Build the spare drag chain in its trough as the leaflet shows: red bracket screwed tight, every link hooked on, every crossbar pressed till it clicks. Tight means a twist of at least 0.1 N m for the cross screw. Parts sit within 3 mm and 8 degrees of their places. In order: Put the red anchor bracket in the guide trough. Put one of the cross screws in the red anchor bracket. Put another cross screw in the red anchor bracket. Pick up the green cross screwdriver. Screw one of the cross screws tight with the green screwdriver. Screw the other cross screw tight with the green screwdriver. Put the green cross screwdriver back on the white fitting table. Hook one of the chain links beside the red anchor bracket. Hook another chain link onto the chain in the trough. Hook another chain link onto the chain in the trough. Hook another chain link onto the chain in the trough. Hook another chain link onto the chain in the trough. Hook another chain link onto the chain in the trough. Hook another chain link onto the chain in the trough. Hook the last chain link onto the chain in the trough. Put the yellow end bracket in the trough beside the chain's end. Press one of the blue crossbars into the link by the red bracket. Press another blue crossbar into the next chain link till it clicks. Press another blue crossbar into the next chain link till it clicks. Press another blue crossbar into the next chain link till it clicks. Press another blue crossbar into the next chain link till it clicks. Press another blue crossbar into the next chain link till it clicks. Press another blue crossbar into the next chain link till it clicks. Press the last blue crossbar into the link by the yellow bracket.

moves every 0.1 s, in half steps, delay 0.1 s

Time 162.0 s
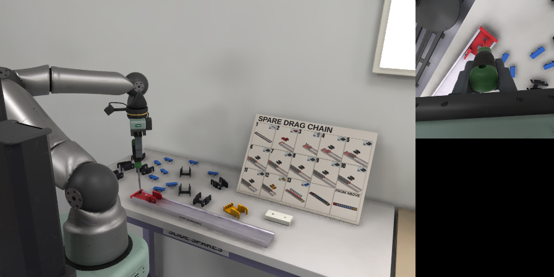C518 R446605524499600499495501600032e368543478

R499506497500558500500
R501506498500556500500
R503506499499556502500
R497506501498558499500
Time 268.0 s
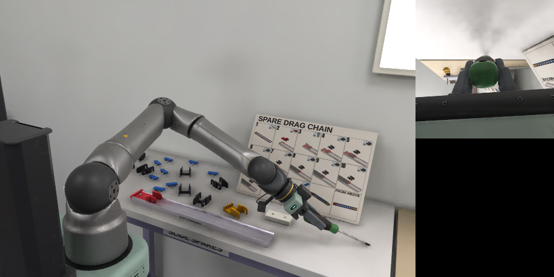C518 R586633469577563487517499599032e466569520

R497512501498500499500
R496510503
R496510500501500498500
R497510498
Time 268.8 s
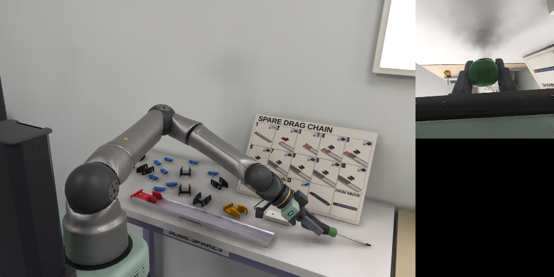C518 R584638470578561487517500599032e465576522

R496512500501500498500
R496512500
R497510501
R500510500
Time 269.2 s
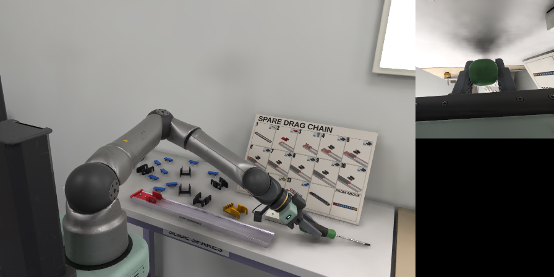C518 R584640469579560487517499599032e464579523

R499510502498500499500
R499506502
hold
R500500500
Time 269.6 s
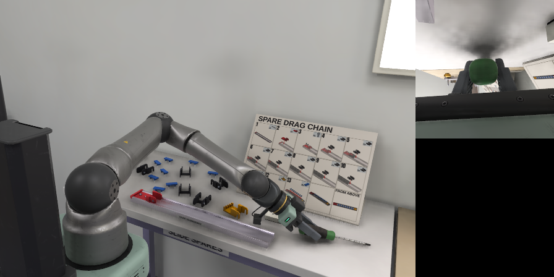C518 R584642470579560487517500599032e464581523

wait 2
R500502500
R502504501
hold
R500504500
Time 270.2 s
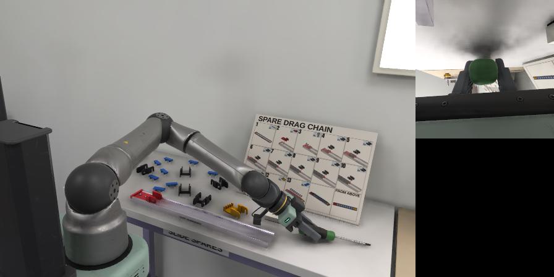C518 R584642470579560487517500599032e464582523

hold
R498504499
R498506499
R498506499
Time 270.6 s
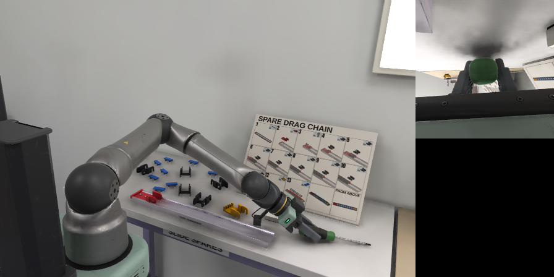C518 R583643470579560487517500599032e464583523

R497504501
R497504501
R500504500
R500504500
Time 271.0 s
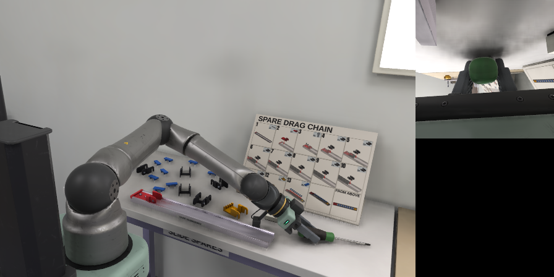C518 R583644470579560487517500599032e463584523

R500504500
R500504500
R500504500
hold
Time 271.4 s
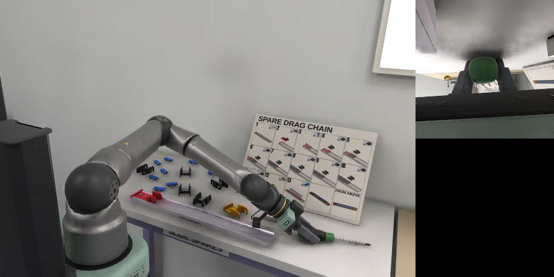C518 R583645470579560487517500599032e463584524

R500500500
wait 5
R501500498500500500516
hold
hold
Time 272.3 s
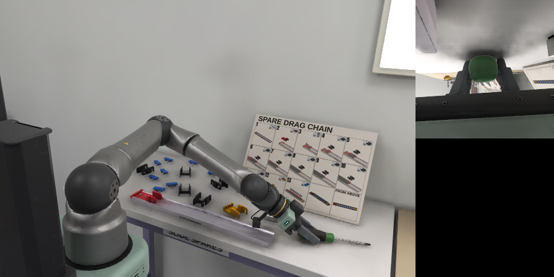C518 R583645470579560487517500599048e463584523

hold
hold
hold
R497484501
R493466501500500500504
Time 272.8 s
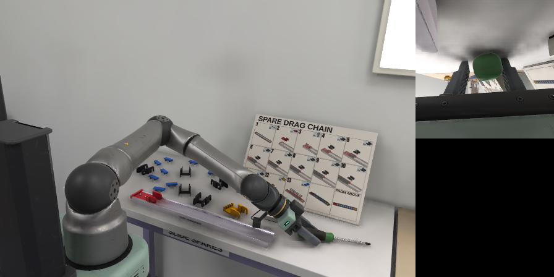C518 R583644470579560487517500599048e463583523

R487448499
R482436499500500500503
R480428503
R481426505500500500504
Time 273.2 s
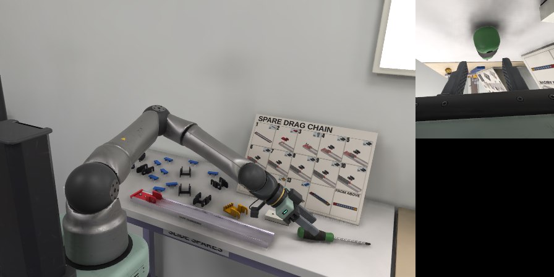C518 R580632470579560487516500599053e459569523

R481428505e469424485
R479430504
R482440504
R487458502e481454485
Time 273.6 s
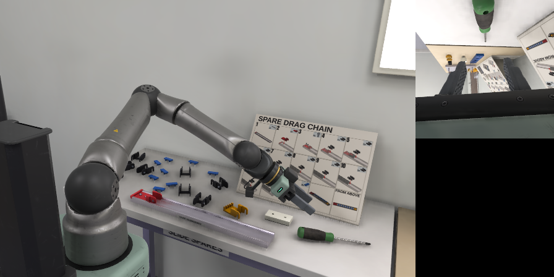C518 R575615471579560487516500599057e452553519

R496478500
R500494500500500500505
hold
hold
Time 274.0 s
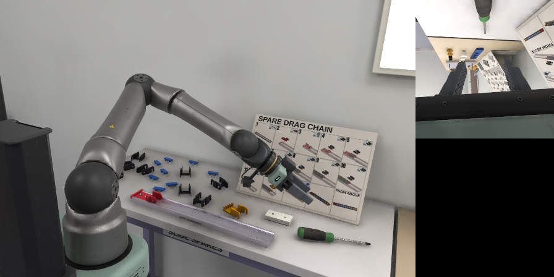C518 R574612471579560487516500599062e451550518

R499500502500500500497
hold
hold
hold
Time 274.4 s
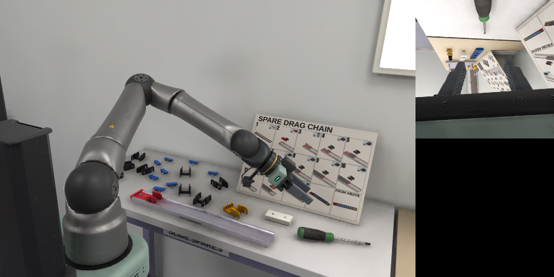C518 R574612471579560487516500599059e451550518

R501502498502500501500
R500506496504504500500
R499512493509510500500
R499520490514518499500e512476486
R497528485522524498500e520464477
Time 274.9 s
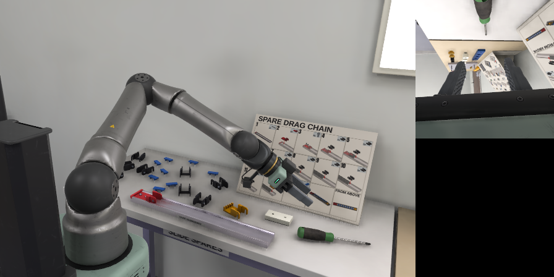C518 R574615470578560485524493597059e453547516

R491536483528532500500
R484542484531538502500e526448462
R476546489535544504500
R465548496538550505500
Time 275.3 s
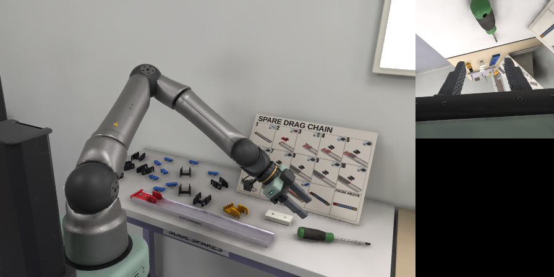C518 R572622466574564479546475585059e458537508

R453548510540554506500
R440546526543556508500
R430542543543556513500e521438434
R419534558541554516500e517442434
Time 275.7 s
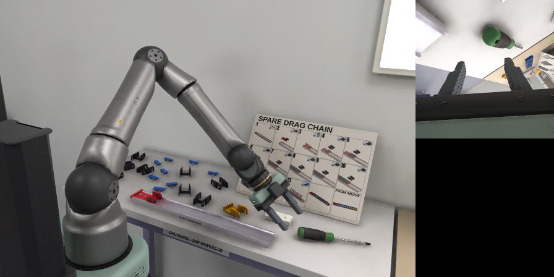C518 R560633470560575474576456547059e463523495

R410524571540552518500
R405510579537550521500e508450429
R400500588535546524500
R399492594532542525500e503464442
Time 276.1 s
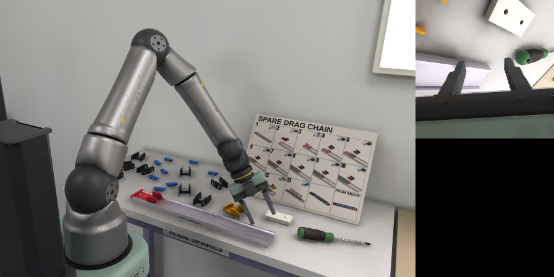C518 R540637486539590478592460501059e464513481

R398486596529536526500
R402480589527530525500e500476459
R405474582523526524500
R414470571517522523500e497484469
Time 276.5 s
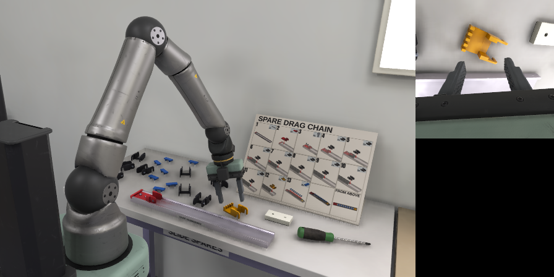C518 R515632508515599492593483467059e463507473

R424472558514518520500
R439474544512514516500
R453478535508510514500e500492484
R469486522506506510500
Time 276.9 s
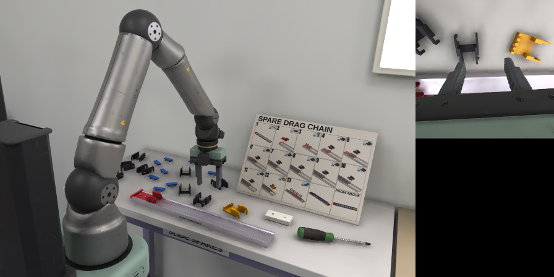C518 R501626519502600499590498455059e461504468

R486494508
hold
R499500502
hold
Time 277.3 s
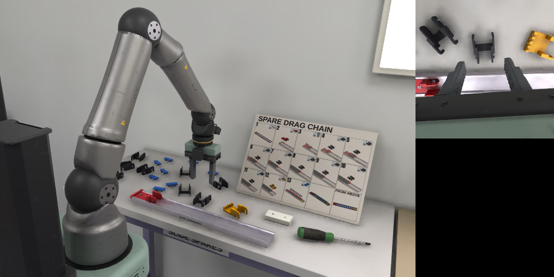C518 R499626520500600501589500455059e461504467

hold
R501510503500500500503
R501518503500500500497
R499530502500500500497
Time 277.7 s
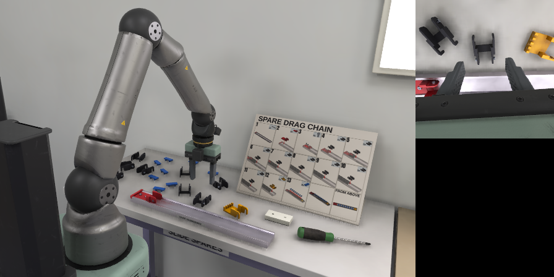C518 R499628520500600501589500455060e462505468

R500540500500500500497
R500542500500500500497
R500540500
R500540500
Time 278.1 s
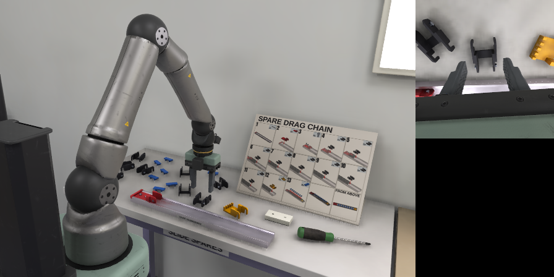C518 R499638520500600501589500455055e465508473

R502540501
R502530501
R500518500
R500510500500500500503
